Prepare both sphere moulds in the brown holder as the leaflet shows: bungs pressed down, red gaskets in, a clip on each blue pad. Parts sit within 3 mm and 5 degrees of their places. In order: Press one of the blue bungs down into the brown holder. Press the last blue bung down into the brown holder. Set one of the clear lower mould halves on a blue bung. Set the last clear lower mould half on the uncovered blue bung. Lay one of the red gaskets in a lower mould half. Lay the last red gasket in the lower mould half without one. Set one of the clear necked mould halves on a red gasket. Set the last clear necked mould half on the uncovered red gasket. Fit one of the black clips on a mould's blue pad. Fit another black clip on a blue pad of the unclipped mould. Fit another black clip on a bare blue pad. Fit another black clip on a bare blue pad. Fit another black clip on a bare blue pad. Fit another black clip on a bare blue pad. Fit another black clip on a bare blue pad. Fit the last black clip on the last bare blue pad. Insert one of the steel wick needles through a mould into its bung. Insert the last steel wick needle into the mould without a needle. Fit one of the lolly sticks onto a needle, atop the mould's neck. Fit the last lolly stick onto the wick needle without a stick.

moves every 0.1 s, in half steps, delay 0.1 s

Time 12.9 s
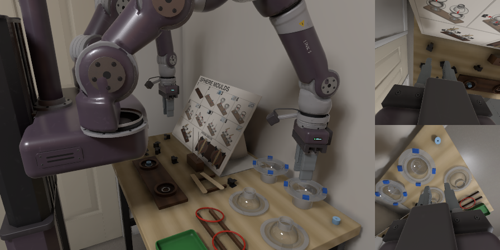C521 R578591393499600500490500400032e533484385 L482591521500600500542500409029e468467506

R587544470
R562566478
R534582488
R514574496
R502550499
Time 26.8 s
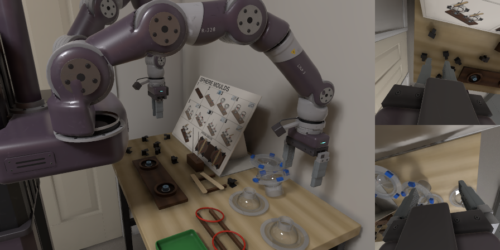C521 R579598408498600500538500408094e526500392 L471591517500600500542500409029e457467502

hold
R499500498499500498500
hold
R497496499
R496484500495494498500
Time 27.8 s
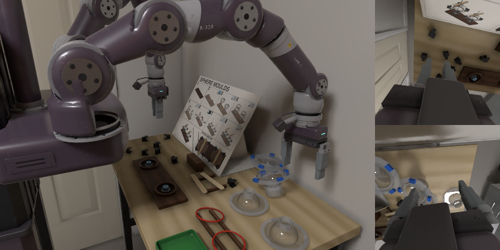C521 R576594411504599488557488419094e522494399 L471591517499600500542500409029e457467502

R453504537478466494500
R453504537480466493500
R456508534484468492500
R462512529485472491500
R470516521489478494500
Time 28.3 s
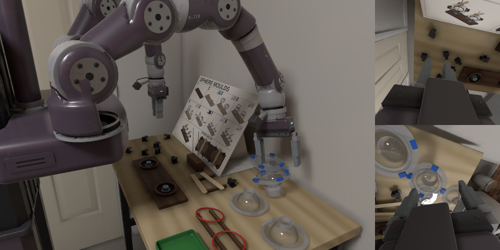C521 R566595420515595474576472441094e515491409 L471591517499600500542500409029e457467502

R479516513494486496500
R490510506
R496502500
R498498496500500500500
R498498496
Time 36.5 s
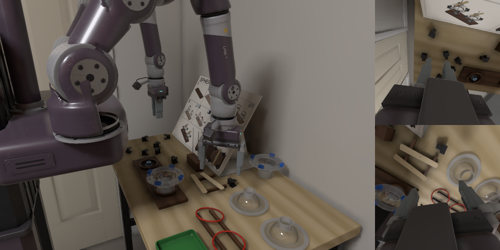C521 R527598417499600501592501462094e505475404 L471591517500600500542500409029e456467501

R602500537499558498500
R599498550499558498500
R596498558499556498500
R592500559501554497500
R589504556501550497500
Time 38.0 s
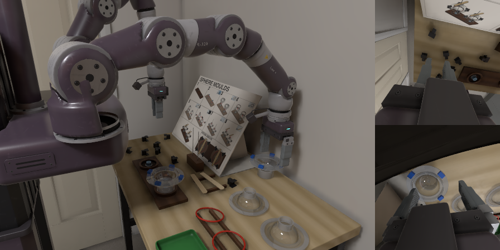C521 R570602442500600500531500405094e520507412 L471591517499600500542500409029e456467501

R481522527502500499500
R488522518
R492520508
R497510499
hold
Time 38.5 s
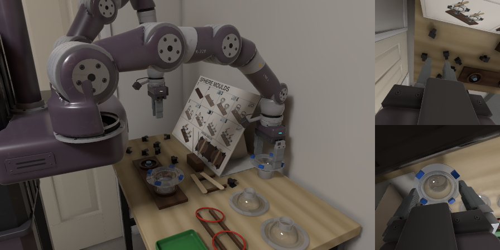C521 R567608447500600500531500405094e519511415 L471591517500600500542500409029e456467501

hold
hold
R499498498500500500460
R499498498500500500460
R499500498500500500460
R497498497500500500490
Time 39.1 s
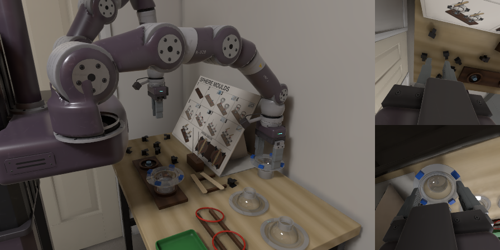C521 R567608447500600500531500405083e519512415 L471591517499600500542500409029e456467501

R497498497500500500490
R499498498500500500490
hold
hold
hold
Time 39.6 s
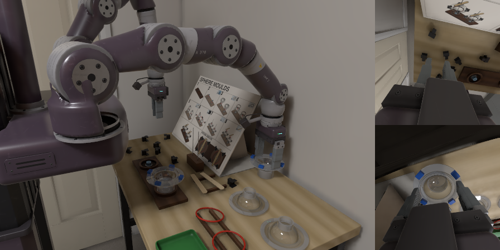C521 R567608447500600500531500405083e519512415 L471591517500600500542500409029e456467501

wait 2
R498494496
R499488492
R503482477
R507476460
R509472438
R509468427
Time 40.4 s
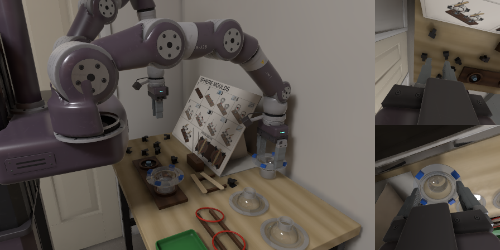C521 R569604441501600500531500405083e520505410 L471591517499600500542500409029e456467501

R503454449
R499442481
R498444496
R498456501
R498476501
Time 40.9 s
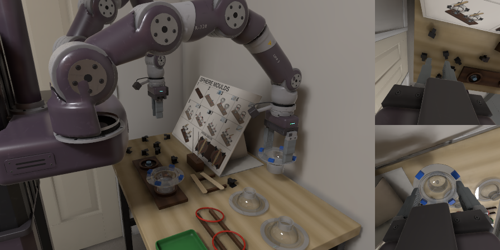C521 R569592433501600500531500405083e519494406 L471591517499600500542500409029e456467501

hold
hold
B499500500
B490500500
B475500500
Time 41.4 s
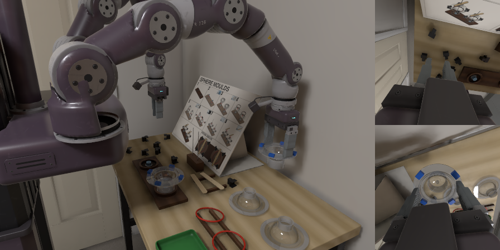C521 R569590433500600500531500405083e517493405 L471591517499600500542500409029e455467500

B461500500
R486488493 B452500500
B450500500
B456500500
B468500501
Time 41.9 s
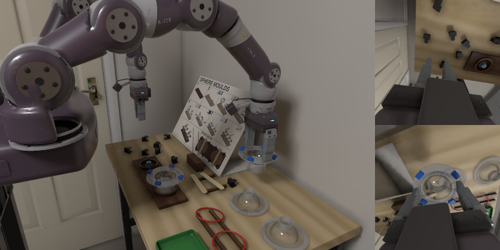C521 R550589425501600500531500405083e500492398 L451590509500600500542500409029e437467493

B485500501
hold
hold
hold
hold
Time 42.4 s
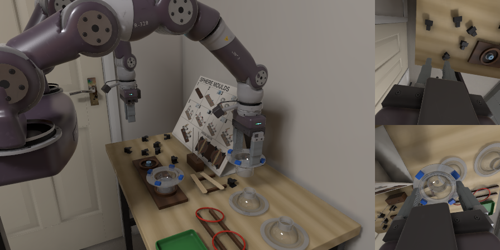C521 R544591423500600500531500405083e492494395 L445591506499600500542500409029e430467490

hold
R478498505500498500500
R462504518500496500500
R437506531500494500500
R417504541500492500500
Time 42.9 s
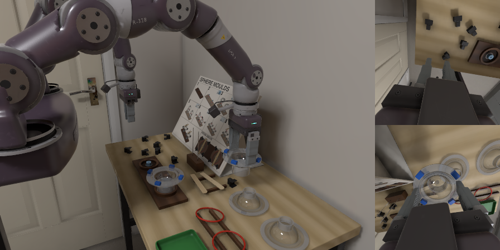C521 R539591424501600500532500405083e490491397 L444591506500600500542500409029e429467490

R406502544501490502500 L497498499
R401502544501490502500
R401504544501490502500
R404506545501490502500
R406506544501490502500
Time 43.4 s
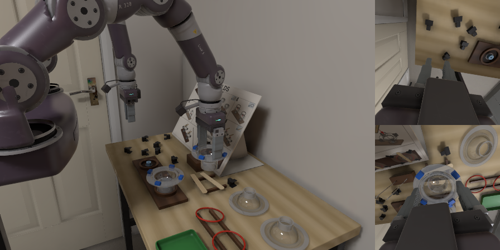C521 R513592437501600500541500409083e476483407 L444591506499600500542500409029e430467490

R404504545501490502500
R404502545501490502500
R404504545501490502500
R404504545501490502500
R406506546500490500500
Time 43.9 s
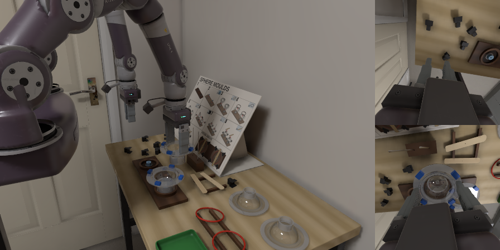C521 R490594449501600500549500413083e465481415 L444591506499600500542500409029e430467490

R410506544500490500500
R417510539501490502500
R440514527
R463518515501496502500
R483512507
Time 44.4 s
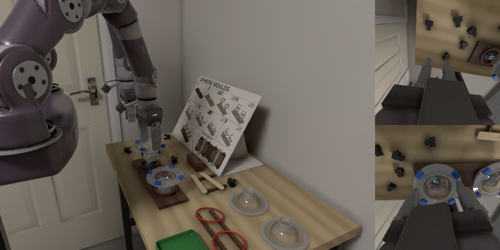C521 R467597460500600500555500417083e452483423 L444591506500600500542500409029e430467490

hold
hold
hold
R499508498500498500500
R500516500
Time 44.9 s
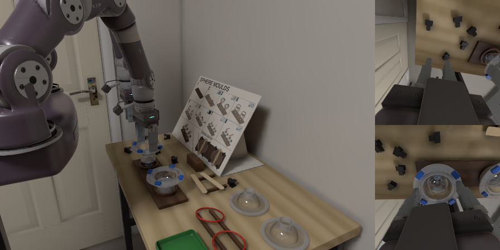C521 R466599461500600500557500418083e452484424 L444591506500600500542500409029e430467490

R500520500
R499518498
R499516498
R498514496
R498510496
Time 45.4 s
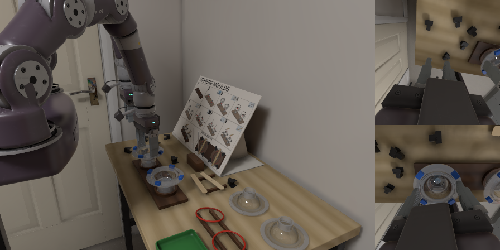C521 R466605461500600500557500418083e452489426 L444591506500600500542500409029e430467490

R498502496500500500514
hold
hold
hold
hold
hold
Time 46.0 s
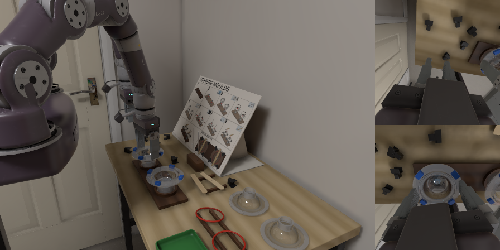C521 R466605461500600500557500418094e452489426 L444591506500600500542500409029e430467490

R499480498
R501464493502496499460
R515462474502482499460
R534470451500468500465
R552484433500458500500
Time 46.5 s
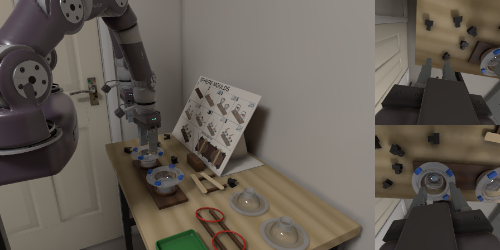C521 R470598456500600501567500425038e454482421 L444591506500600500542500409029e430467490

R562494420500454500500
R564500415500454500500
R564500415497456499500
R565502412497456499500
R564500415499456498500
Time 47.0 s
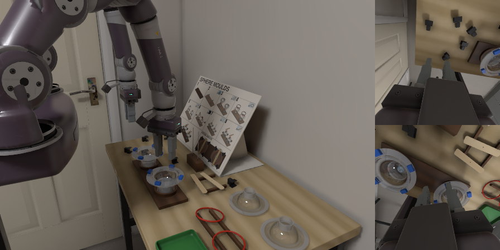C521 R487598435499600501591501459038e467478409 L444591506500600500542500409029e430467490

R562500411497454503500
R562500411496454506500
R564500410492454508500
R563500413490456508500
R563504413488456512500
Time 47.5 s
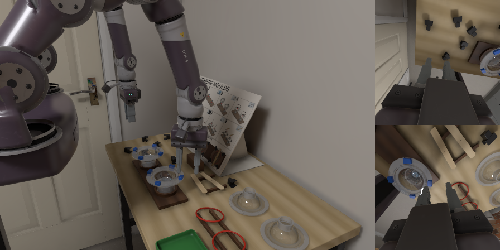C521 R502598414494600497600506496038e478479398 L444591506500600500542500409029e430467490

R561510414486454512500
R551534429486450508500
R537556450487452505500
R518558475488468503500
R503544492492484501500
